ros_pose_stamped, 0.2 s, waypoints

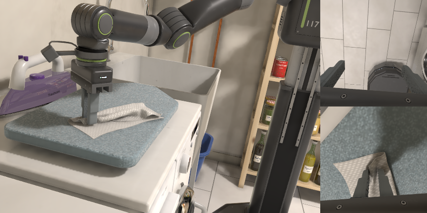R 591 -548 63, 0 1 -100, -60 -80 0, 16. L 641 234 82, 0 0 -100, 0 -100 0, 110. Camera 1178 -245 334, -92 -22 -33, -28 95 11
right_pose: {position: {x: 0.5909, y: -0.5483, z: 0.0628}, orientation: {x: -0.949, y: 0.316, z: 0.002, w: 0.002}}
right_gripper: {position: 0.0163}
left_pose: {position: {x: 0.6409, y: 0.2339, z: 0.0815}, orientation: {x: -1.000, y: 0.000, z: 0.001, w: 0.001}}
left_gripper: {position: 0.1100}

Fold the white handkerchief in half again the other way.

right_pose: {position: {x: 0.5890, y: -0.5511, z: 0.0628}, orientation: {x: -0.949, y: 0.316, z: 0.001, w: 0.002}}
right_gripper: {position: 0.0097}
left_pose: {position: {x: 0.6412, y: 0.2339, z: 0.0814}, orientation: {x: -1.000, y: 0.000, z: 0.000, w: 0.001}}
